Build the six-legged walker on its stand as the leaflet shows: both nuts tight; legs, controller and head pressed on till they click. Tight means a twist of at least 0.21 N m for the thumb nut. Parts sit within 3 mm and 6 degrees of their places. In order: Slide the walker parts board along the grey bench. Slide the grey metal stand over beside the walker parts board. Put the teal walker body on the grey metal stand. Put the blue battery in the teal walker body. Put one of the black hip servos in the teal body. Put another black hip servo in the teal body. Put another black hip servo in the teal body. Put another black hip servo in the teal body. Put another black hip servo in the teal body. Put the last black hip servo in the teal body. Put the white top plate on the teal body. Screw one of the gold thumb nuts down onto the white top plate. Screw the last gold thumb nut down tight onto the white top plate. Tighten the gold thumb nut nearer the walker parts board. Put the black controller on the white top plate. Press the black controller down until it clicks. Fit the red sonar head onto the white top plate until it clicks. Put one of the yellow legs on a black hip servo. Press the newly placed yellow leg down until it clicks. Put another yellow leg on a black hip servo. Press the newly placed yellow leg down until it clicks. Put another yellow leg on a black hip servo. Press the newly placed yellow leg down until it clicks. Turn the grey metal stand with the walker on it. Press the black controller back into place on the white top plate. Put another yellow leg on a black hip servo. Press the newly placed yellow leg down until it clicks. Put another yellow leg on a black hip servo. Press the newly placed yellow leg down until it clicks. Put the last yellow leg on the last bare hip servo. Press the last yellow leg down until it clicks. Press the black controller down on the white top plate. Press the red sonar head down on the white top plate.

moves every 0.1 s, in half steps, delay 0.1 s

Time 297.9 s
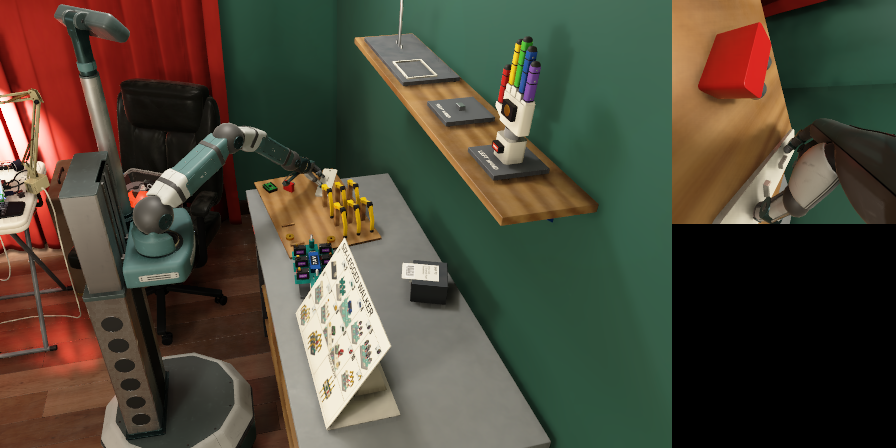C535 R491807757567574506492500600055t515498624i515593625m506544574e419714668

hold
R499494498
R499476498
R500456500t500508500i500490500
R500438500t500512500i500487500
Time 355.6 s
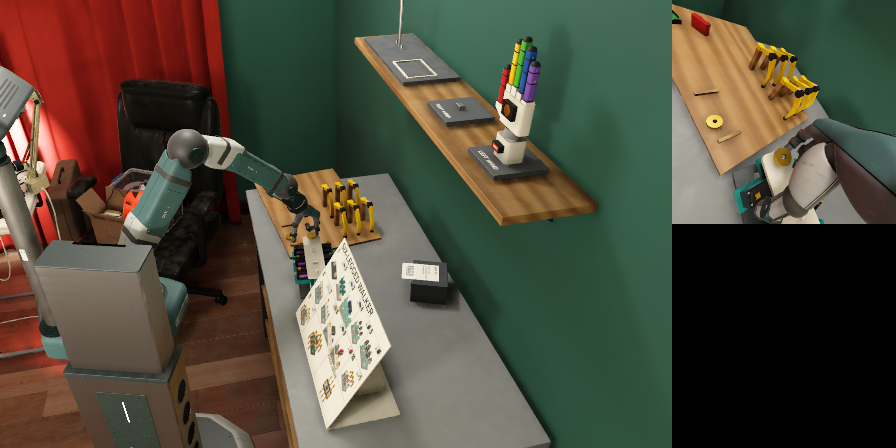C535 R479784634486598489577518561052t515502624i515595625m507543574e412674576

R499500471500504500500i499493501
R489500472500504500500
R480500478i500492501
R472500487500498500500
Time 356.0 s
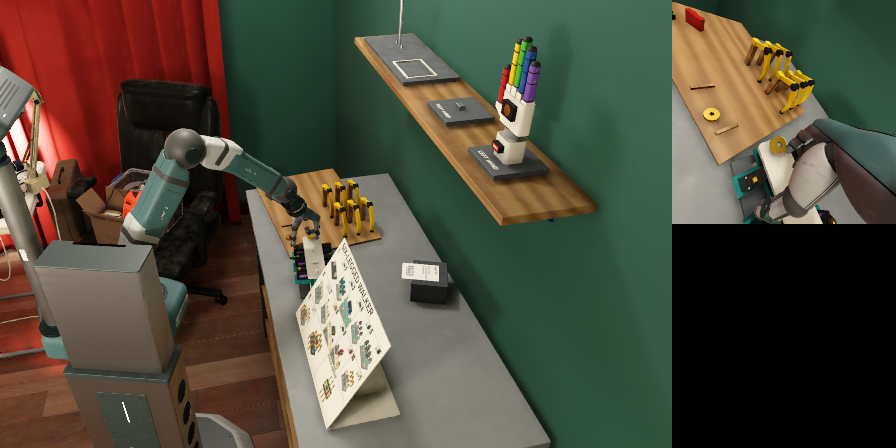C535 R479784629486598490579517559050t515502624i514591625m507543574e411672573

R469500501500496500500
R474500512500494500500i502499500
R480500521500494500500i502501500
R487502528500494500500i502504500
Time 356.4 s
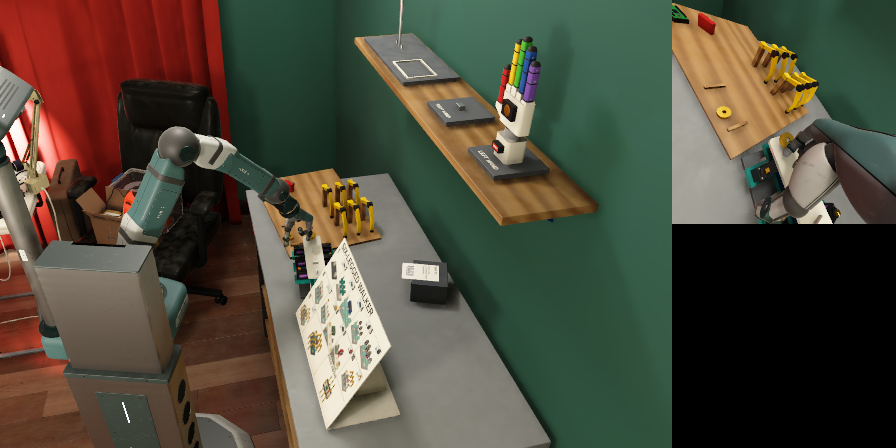C535 R473784629487599489577517561047t515502624i514585626m507543574e408670572

R498502532i502506500
R511502532500496502500i502509500
R522502526i501511499
R530500515500500500500i499513499
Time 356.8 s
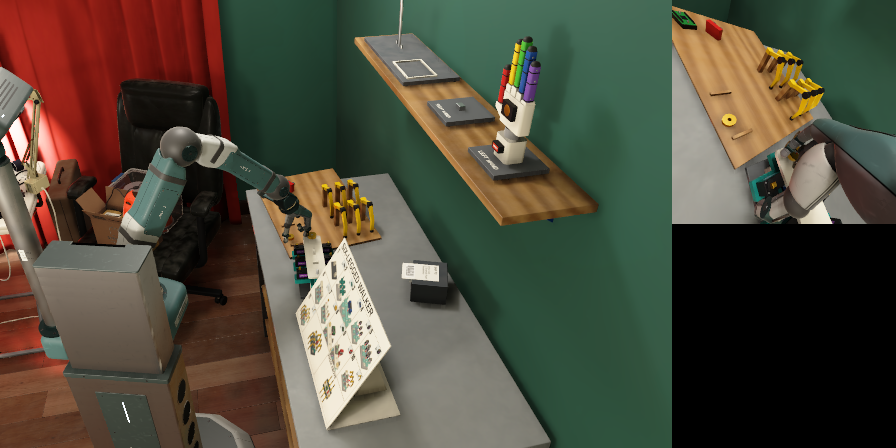C535 R473784635487598489575518563046t515502624i517583626m507543574e408672575

R532500502500504500500i498512498
R530500489500506500500i498509498
R522500478500506500500
R513500472500506500500i498498500
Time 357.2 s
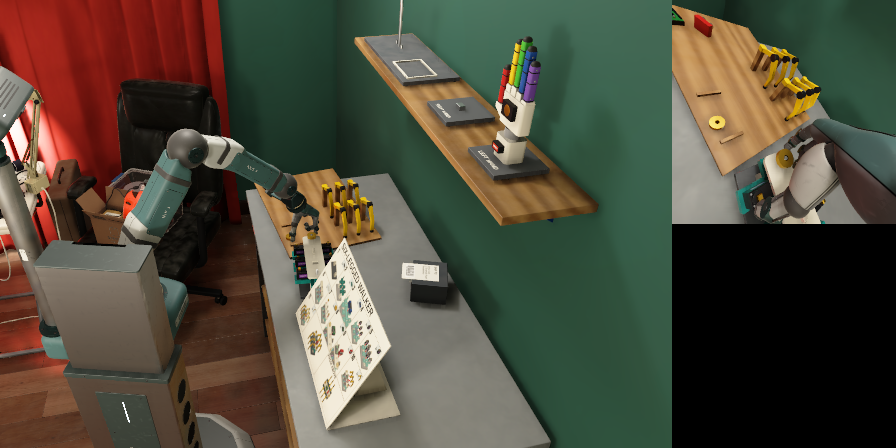C535 R479784635486598489577518562053t515502624i516597624m507543574e411674576

R501500474500506498500i499495501
R490500474i499494501
R481498478i500494501
R474500487500498500500i500494501
